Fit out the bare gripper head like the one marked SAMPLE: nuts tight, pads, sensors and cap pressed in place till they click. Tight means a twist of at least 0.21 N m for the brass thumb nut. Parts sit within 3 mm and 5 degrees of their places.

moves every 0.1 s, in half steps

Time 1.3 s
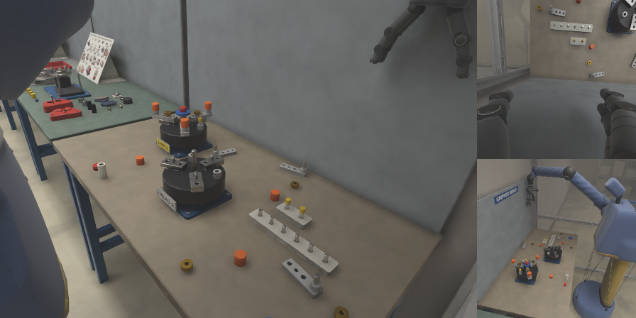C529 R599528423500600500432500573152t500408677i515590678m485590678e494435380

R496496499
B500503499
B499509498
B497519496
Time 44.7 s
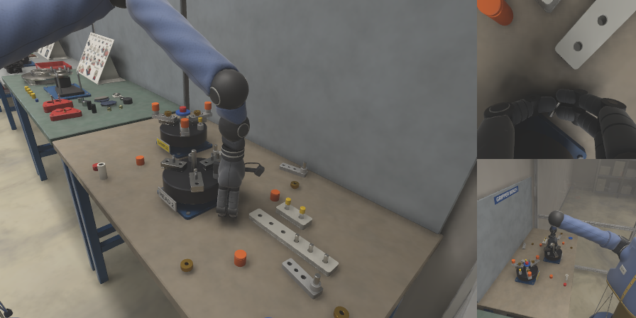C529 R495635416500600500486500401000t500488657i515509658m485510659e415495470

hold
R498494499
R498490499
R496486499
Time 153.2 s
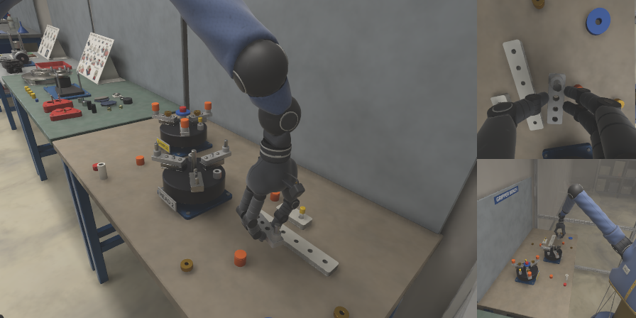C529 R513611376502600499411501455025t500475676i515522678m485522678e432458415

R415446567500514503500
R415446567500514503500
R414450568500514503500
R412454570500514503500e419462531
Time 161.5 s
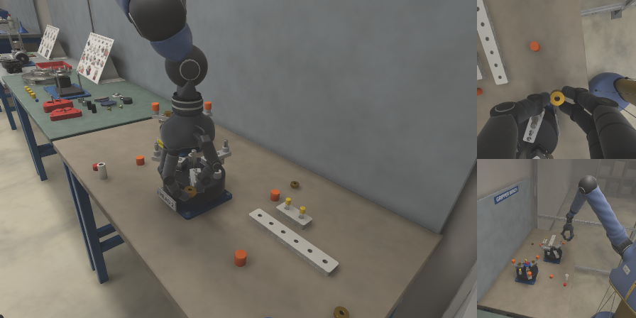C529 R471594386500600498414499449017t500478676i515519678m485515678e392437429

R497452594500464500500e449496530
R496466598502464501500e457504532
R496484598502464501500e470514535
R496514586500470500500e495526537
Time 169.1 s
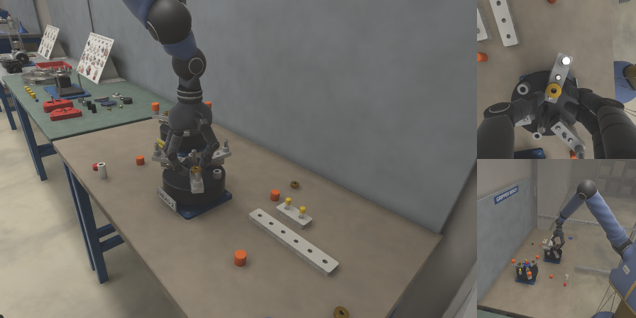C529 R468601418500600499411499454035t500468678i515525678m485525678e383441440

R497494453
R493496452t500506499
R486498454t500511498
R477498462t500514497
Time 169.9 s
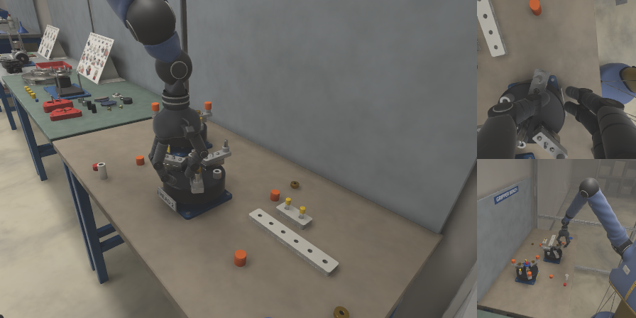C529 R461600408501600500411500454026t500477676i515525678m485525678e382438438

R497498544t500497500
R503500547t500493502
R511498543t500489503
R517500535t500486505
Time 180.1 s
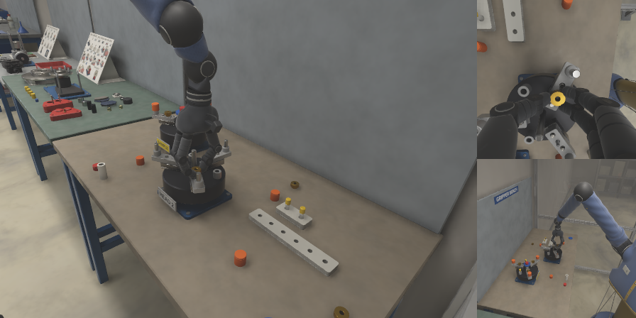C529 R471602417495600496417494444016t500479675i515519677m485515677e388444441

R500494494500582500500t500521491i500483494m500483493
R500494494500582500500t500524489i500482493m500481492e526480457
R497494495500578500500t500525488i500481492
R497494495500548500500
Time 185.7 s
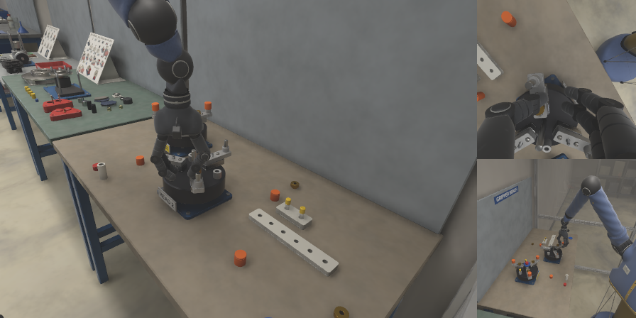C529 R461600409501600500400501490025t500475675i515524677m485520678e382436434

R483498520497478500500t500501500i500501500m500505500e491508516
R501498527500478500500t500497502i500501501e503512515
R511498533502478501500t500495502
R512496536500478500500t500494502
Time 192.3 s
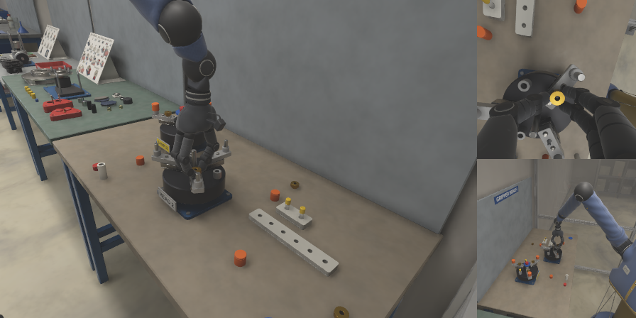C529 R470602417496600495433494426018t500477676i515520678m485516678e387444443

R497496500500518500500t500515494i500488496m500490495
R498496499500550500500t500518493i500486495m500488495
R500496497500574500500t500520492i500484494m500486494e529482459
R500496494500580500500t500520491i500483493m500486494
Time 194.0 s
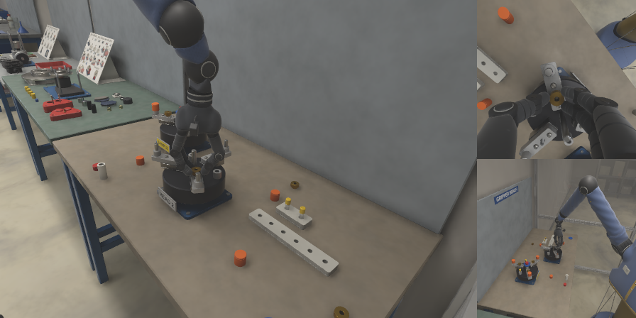C529 R471601416494600500401494509020t500476676i515517677m485519678e392437429

R480492499500496487500t500496500i500506500m500506500
R466492484499490489500t500497500i500508501
R460494469498482496500t500499500i500506501
R463498463500478500500
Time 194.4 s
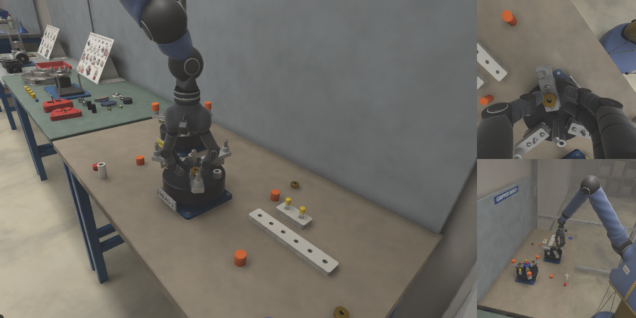C529 R466600413501600500400501502039t500463678i515524678m485525678e384436432

R466500469500478500500t500509498e501500498
R465500486499476502500t500510498i500501500
R463498503499476502500t500508498
R480498520500476500500t500505499
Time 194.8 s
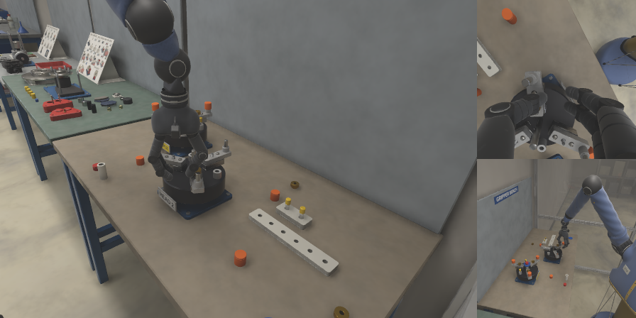C529 R459600410500600500401500486030t500472676i515525678m485525678e381435433

R500498528500478500500t500502500
R511498533500478500500t500499501
R513498537500478500500
R516498534500476500500t500491503e512512510
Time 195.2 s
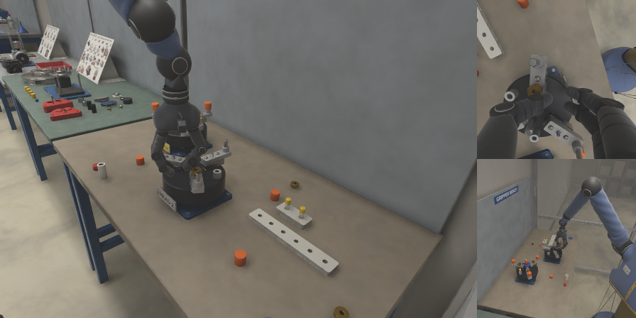C529 R460600417500600499404500471021t500482674i515525678m485525678e379437437

R521498525500478500500t500488504
R528496510500478500500t500488503
R532496496501476498500t500495501
R525496479503468500500t500501500
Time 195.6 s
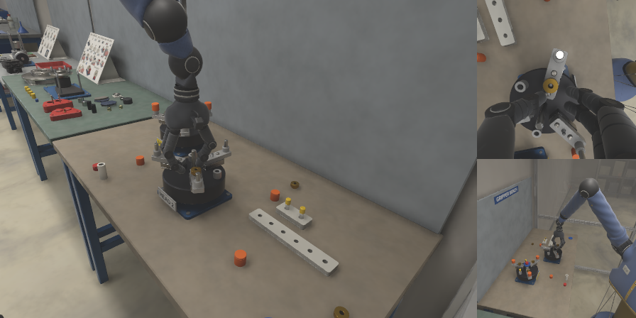C529 R466600420500600499411500455034t500469677i515525678m485525678e382439438

R517498467500458500500t500503499
R514500480496454505500t500503499e528522510
R512504502492456509500t500502499e526528519
R508504506494472508500t500503499
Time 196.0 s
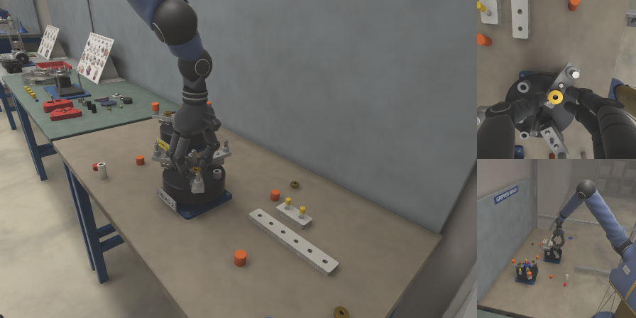C529 R470601416497600497429495429031t500472677i515525678m485525678e387442440

Rt500501500
hold
hold
hold
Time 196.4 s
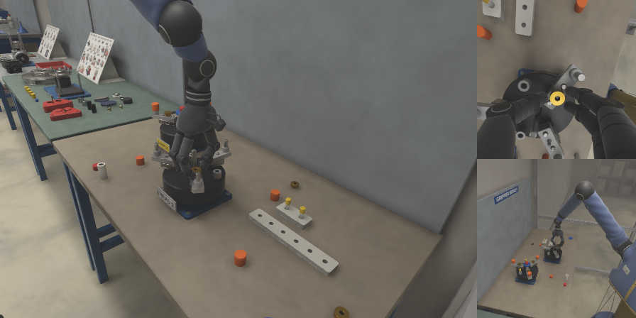C529 R470601417496600495433494426030t500473677i515525678m485525678e387443441

Rt500504500i500496500m500496500
Rt500505500m500495500
Rt500505500i500496500m500495500
Rt500505500i500496500m500495500
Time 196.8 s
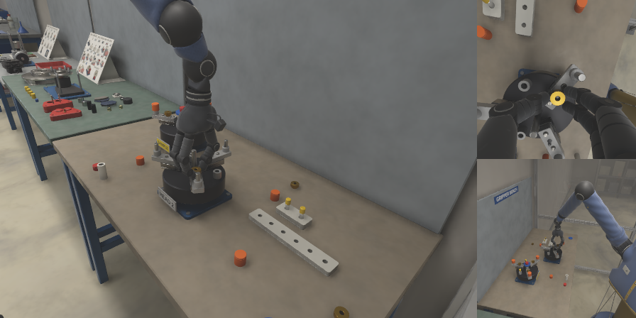C529 R471602417496600495433494426022t500477677i515522678m485521678e387443441

Rt500501500i500496500m500495500
Ri500495500m500495500
Rt500499500i500501500m500495500
Rt500507498i500496499m500497499
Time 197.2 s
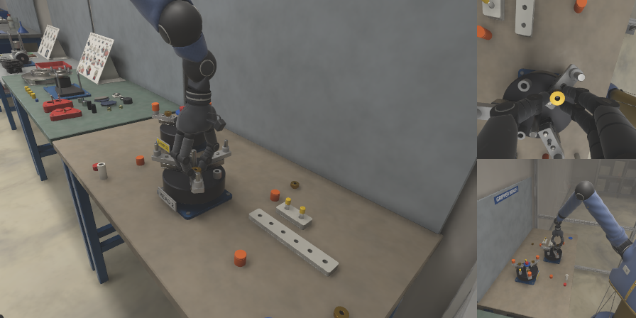C529 R470601417496600495432494427020t500477677i515520678m485517679e387443441

Rt500518494i500489496m500490496
Rt500522491i500484494m500486494
R496496499500506500500t500522490i500483493m500485493
R497496497500532500500t500524489i500481493m500484493
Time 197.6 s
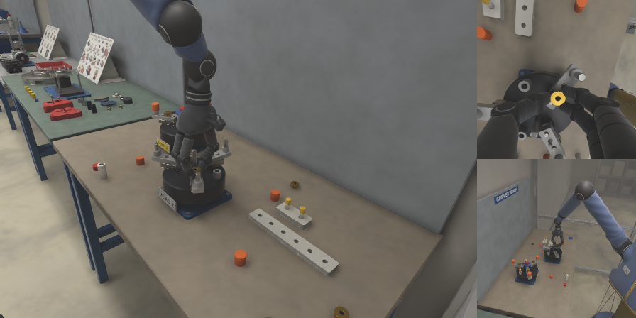C529 R471602417496600495431494428016t500479677i515520678m485515678e387443441

R498496496500562500500t500527487i500480491m500483492
R498494496500578500500t500527487i500479491m500482492e529482459
R495494496500582500500i500481492
R495494496500584500500i500482493m500479491e526480454
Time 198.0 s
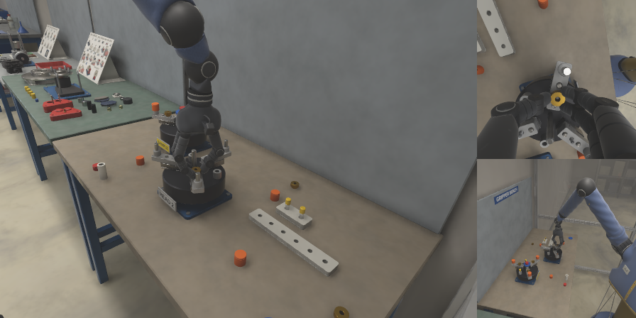C529 R471602416495600498407494463015t500480676i515517677m485517678e391439433

R494494498500580500500
R494494500500550500500i500486494m500477490
R495496503500520500500
Ri500490495m500475489
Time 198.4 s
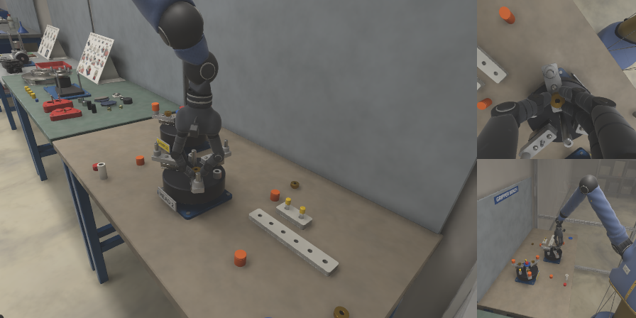C529 R471602415495600500400495508014t500480676i515513676m485519678e393436428

hold
Rt500520491i500492496m500481492
R496494505t500507498i500497499m500493498
R495492506500496500500t500499500i500501500m500501500
R495492509500474500500t500498500i500502500m500502500
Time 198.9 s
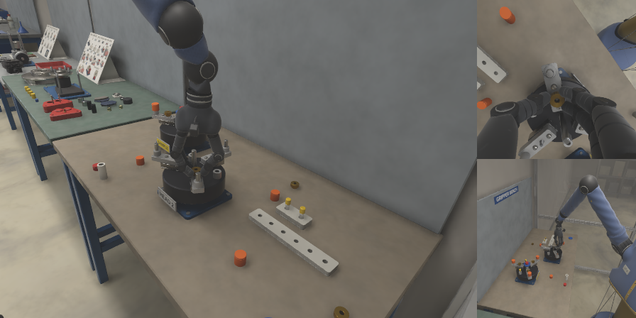C529 R471601415495600500400495505018t500477677i515514677m485520679e392436428

R495494512500446500500t500497500i500503500m500503500e499516526
R495496512500426500500t500498499i500503499m500505500e496522536
R494498508500414500500t500497499i500507500e491528545
R495498503500410500500t500497499i500507500e490530549
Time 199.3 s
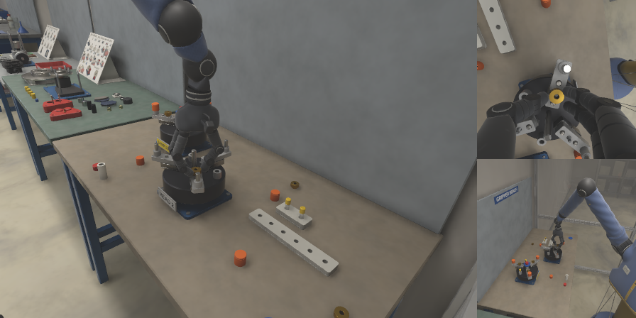C529 R470601417495600496413494452027t500474676i515521677m485524679e389440435

R494500500500414500500t500499501i500507501
R496498499500446500500t500500501i500504501
Ri500501501
Rt500501500i500499500
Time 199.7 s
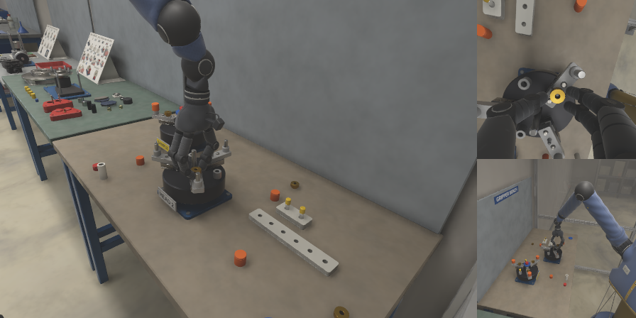C529 R470601417496600495432493427030t500473677i515526678m485525679e386443442

hold
Rt500505500i500496500m500495500
Rt500506500i500495500m500494500
Rm500494500
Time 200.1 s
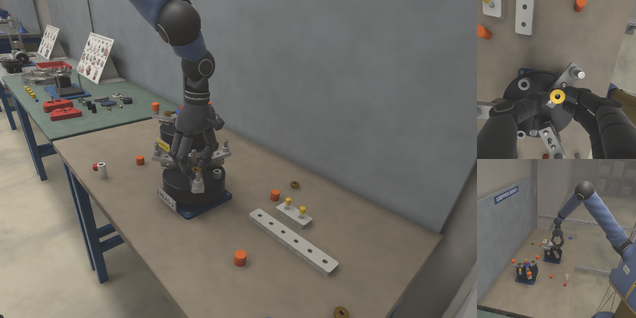C529 R470601417496600495432494427024t500476677i515523678m485521679e386443442

Rt500500499i500495500m500494499
Rt500500499i500500499m500494499
Rm500494500
Ri500501500m500495500
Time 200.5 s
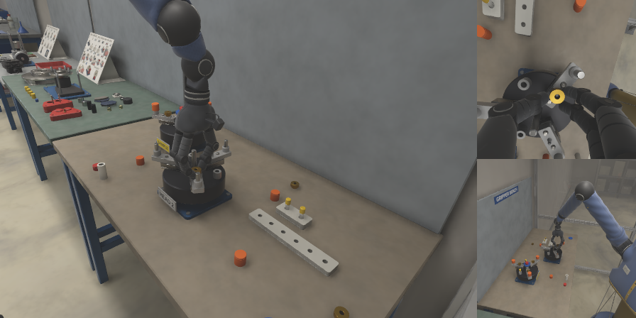C529 R470601417496600495432494427021t500475677i515523678m485514678e386443442

Rm500495500
Rm500495500
Rm500494500
Ri500499499m500499499
Rt500508497i500494498m500495497
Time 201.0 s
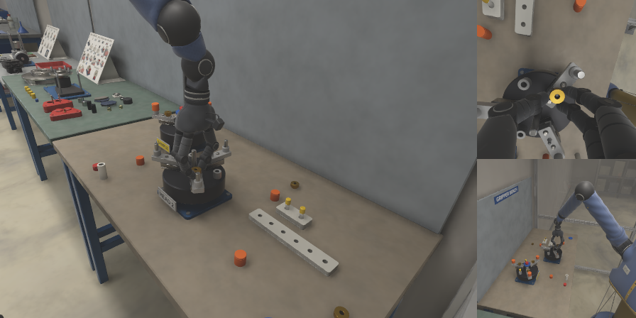C529 R470601417496600495432494427020t500475677i515523678m485511679e386443442

Rt500518494i500487496m500488494
Rt500527489i500480493m500481491
R497496497500498500500t500528487i500479492m500480490
hold
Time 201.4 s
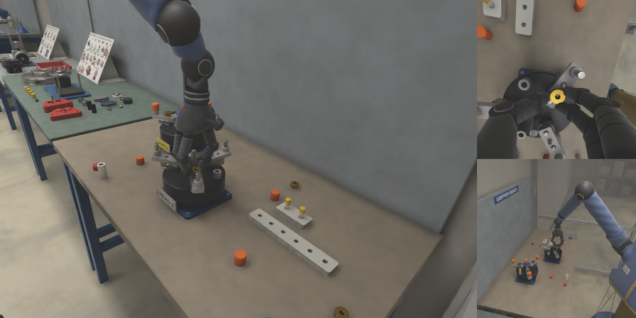C529 R470602417497600495432494427016t500476677i515521678m485509677e386443442

hold
hold
hold
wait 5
R498496499499502502500
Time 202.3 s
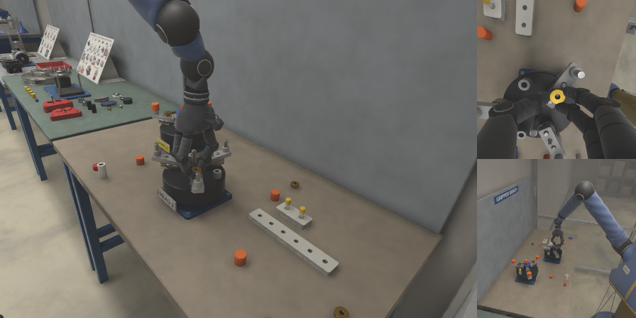C529 R470602417497600495432495427016t500476676i515520677m485509677e386443442

R498496499500530503500e522496480
R500496497500562503500
R503496497500578503500e535484456
R502494494499580502500t500524489i500480492m500487494
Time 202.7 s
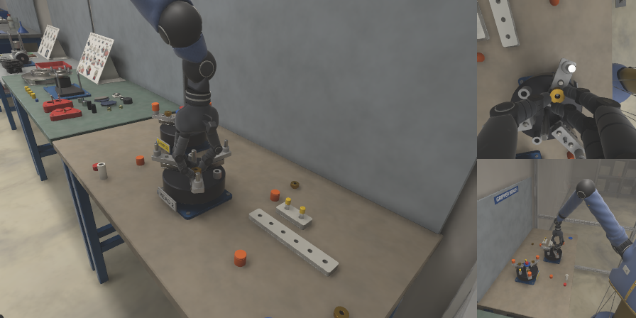C529 R470602418495600497410494458006t500480675i515521678m485497671e389440436

R501494493500582500500i500477490m500500501e529482454
R497496495500578500500i500475490m500506505
R495496493500550500500
hold
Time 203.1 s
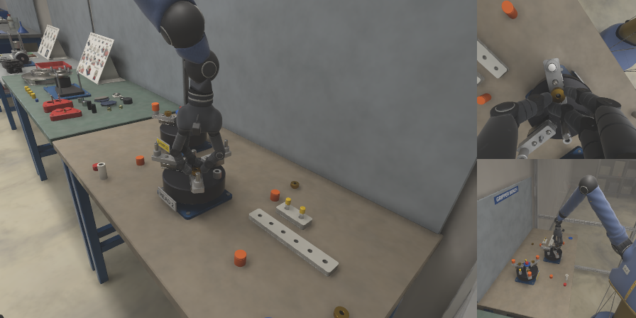C529 R471601417495600500400495506005t500481675i515522678m485495671e392436428

hold
hold
Rt500512495i500487495m500502501
R494496492499498502500t500499500i500499500m500499500
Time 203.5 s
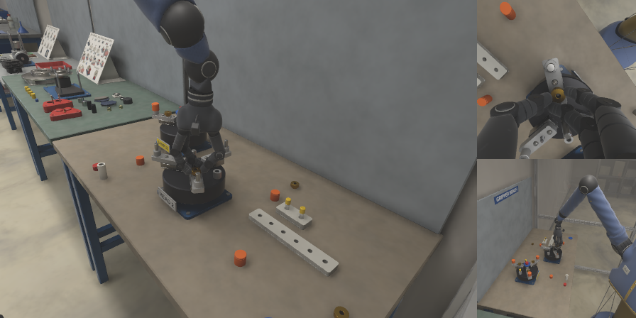C529 R471601417495600500400495506006t500481675i515522678m485495671e392436428

R492496491499476502500t500498500i500501500m500502500
R493496489500450500500t500498500i500503500m500504501e502518525
R494498492498428499500t500498500i500504500m500506501e498524537
R494498495498414499500t500495500i500505500m500517505e493528546
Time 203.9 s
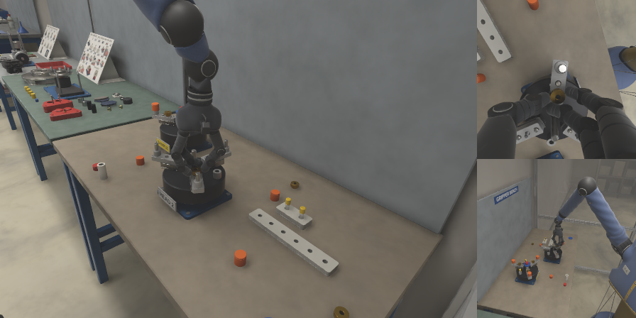C529 R471601417495600498406494467009t500477675i515525678m485492668e391438432

R493500496500410500500t500493501i500502500m500528508e490532552
R493500496500414500500t500495501i500499500m500535510e491532548
R494498495497446500500t500500501m500539511
R495500490497478500500m500546511
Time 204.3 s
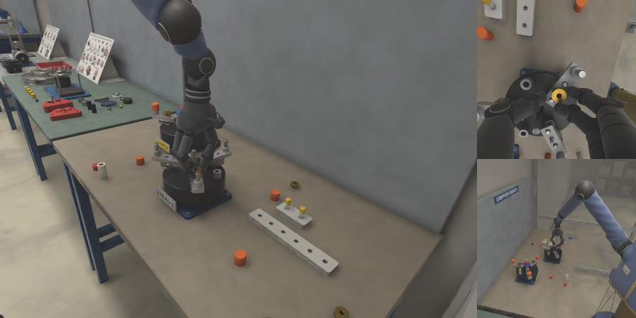C529 R470601417496600495432494427026t500472676i515526678m485515674e386443441

R498504490500496500500m500545509
Rm500511502
Rt500503500i500495499m500496499
Rt500504501i500494500m500494499
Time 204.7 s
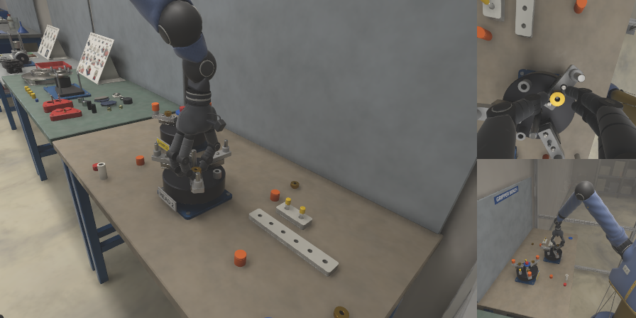C529 R471602417496600495432494427033t500475676i515524678m485538679e387443441

Rt500504500m500493499
Rt500504500i500495500m500494499
Rt500501500i500500499
Rm500495500
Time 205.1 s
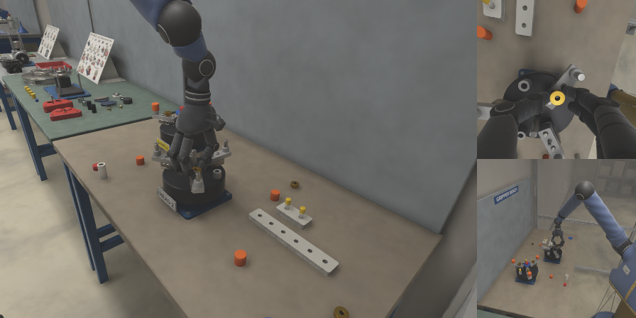C529 R470601417496600495432494427027t500477677i515521678m485532678e387443441

Rm500496500
Rm500496500
Rm500495500
Ri500501500m500495500
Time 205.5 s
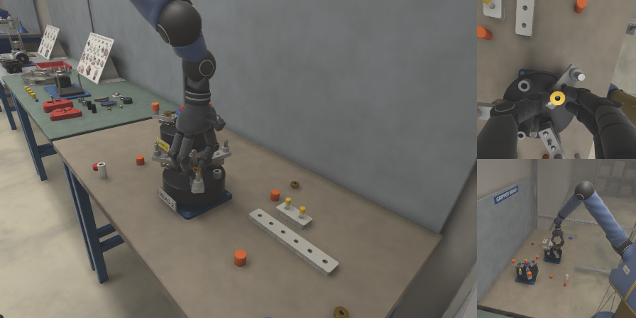C529 R470601417496600495432494427025t500477677i515522678m485527678e387443441

Rm500496500
Rm500495500
Rm500495500
hold
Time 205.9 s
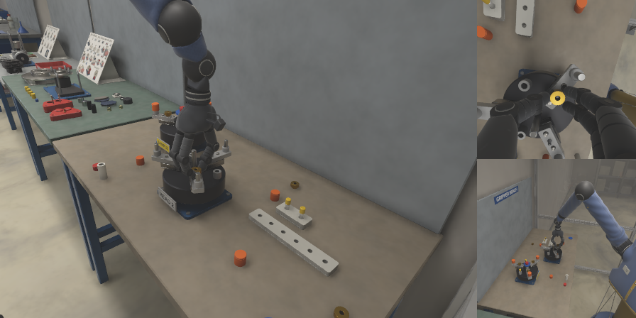C529 R470601417496600495432494427023t500477677i515523678m485522678e387443441

Rm500495500
Rm500495500
hold
Rm500495500
Rt500505498i500498499m500498499
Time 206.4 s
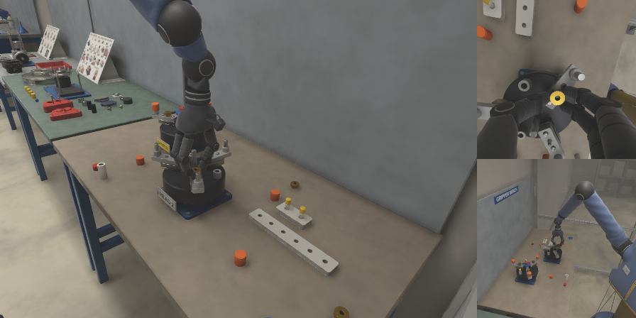C529 R470601417496600495432494427021t500477677i515523678m485517678e387443441

Rt500512496i500493498m500493497
R498496499500506500500t500514494i500491497m500491496
R498496496500534500500t500515494i500491497m500490496
R498496496500562500500t500517493i500489496m500489495e526486467
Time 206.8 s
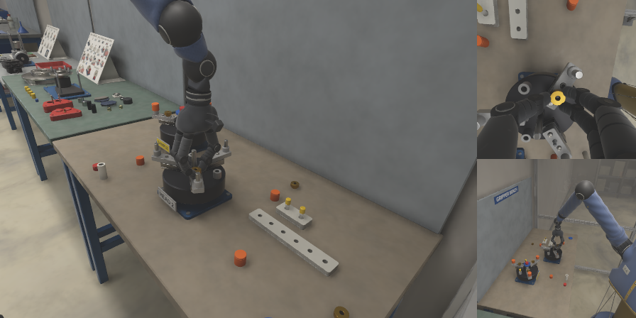C529 R471602417496600496421494438016t500479676i515520677m485515677e388443440

R500496494500578500500t500519492i500488496m500488495
R498496493500584500500t500521491i500487495m500485494
R495494496500584500500t500524489i500487495m500481492e527482455
R495496496500578500500t500526488i500485495m500478491
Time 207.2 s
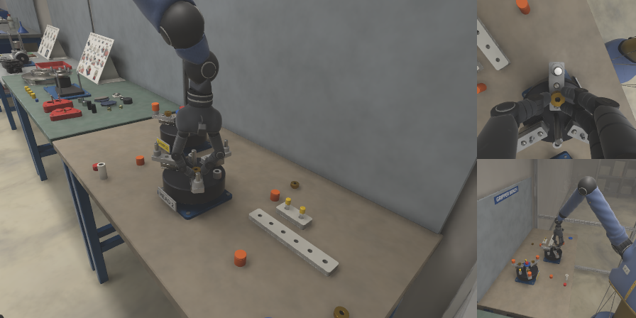C529 R471602416494600499400494493015t500480676i515516676m485518678e392438431

R494496498500550500500i500487495
R494496500500520500500m500476490
Ri500491496
hold
Rt500520491i500493497m500481492
